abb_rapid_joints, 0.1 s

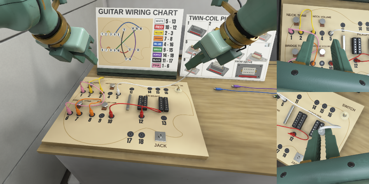R joints 134 51 -102 115 -106 75 -167, 537 -155 213, 48 32 -82, 55 -83 0, 10. L joints 122 46 -88 114 106 -91 83, 560 153 216, 59 -17 -79, -27 -96 0, 32. Torso joints 246. Base. Head 0 41. Camera 190 0 409, 75 0 -66, 0 -100 0
T_ROB_R: MoveAbsJ [133.7,50.6,-102.0,115.2,-105.9,74.6,-167.4], vmax, fine, tool0;
T_ROB_R: g_MoveTo 10.1;
T_ROB_L: MoveAbsJ [122.4,45.8,-88.5,114.4,106.4,-91.5,83.4], vmax, fine, tool0;
T_ROB_L: g_MoveTo 32.2;
Set_torso [246.4];
Set_base [0.0,0.0,0.0];
Set_head [0.1,41.0];

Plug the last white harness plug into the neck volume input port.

T_ROB_R: MoveAbsJ [133.3,50.1,-102.9,119.9,-111.0,74.6,-157.9], vmax, fine, tool0;
T_ROB_R: g_MoveTo 0.0;
Set_base [0.1,0.1,0.0];
